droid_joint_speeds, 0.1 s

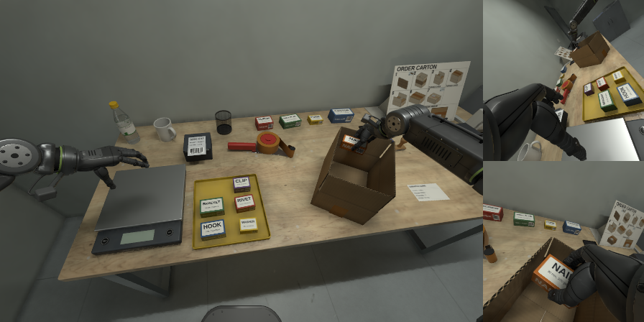R joints 71 59 -77 71 71 -51 47, 633 -411 1062, 2 28 -96, 90 -43 -10, 39, tips 14 13 105, 17 65 105, 4 64 105, -10 63 102, -23 61 92. L joints -12 80 9 116 113 -48 -44, 439 300 1132, 15 -21 -97, -56 79 -26, 81, tips 12 10 103, 18 -89 104, 3 -90 105, -10 -90 102, -23 -88 86. Torso joints 871. Base. Head 0 49. Camera 132 0 1538, 66 0 -75, 0 -100 0

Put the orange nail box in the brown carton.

[-0.28, -0.16, -0.02, -0.27, -0.04, 0.34, -0.04, 0.70, -0.013, 0.000, 0.000, 0.000, 0.000, 0.000, 0.000, 0.000, 0.000, -0.004, -0.004, -0.009, 0.000, 0.000, 0.000, 0.00, 0.00, 0.00, 0.00, 0.00, 0.00, 0.00, 0.00, 0.000, 0.000, 0.000, 0.000, 0.000, 0.000, 0.000, 0.000, 0.000, 0.000, 0.000, 0.000, 0.000, 0.000, 0.000, 0.000, 0.000, 0.000, 0.00, 0.00, 0.00]
